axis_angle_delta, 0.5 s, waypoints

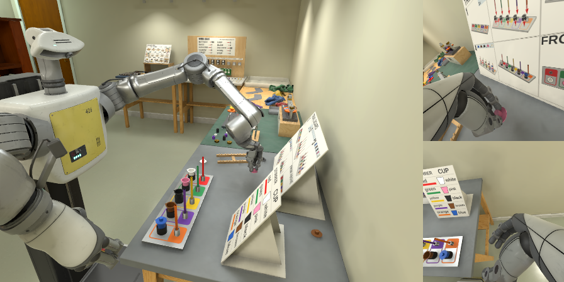R 461 -367 221, -26 65 -72, 84 -21 -50, 47, tips 13 19 135, 26 83 135, 7 83 136, -11 44 71. L 715 258 62, 0 0 -100, -49 -87 0, 3, tips 17 -38 134, 26 -62 136, 6 -53 133, -11 -43 66. Base. Camera 748 -661 579, -21 89 -40, 97 24 1

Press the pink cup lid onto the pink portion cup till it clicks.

right position: -0.1 0.0 0.0; gripper: 4.8; thumb: 0.0 0.0 0.0; index: 0.0 0.0 0.0; middle: 0.0 0.0 0.0; ring: 0.0 0.0 0.0
left position: -6.6 -4.0 9.8; rotation: 0.78 0.63 0.00 0.1; gripper: 0.0; thumb: 0.1 -1.1 -0.3; index: -0.2 0.7 -0.2; middle: 0.0 0.1 -0.1; ring: 0.0 -0.1 -0.4
base: 0.0 0.0 0.0
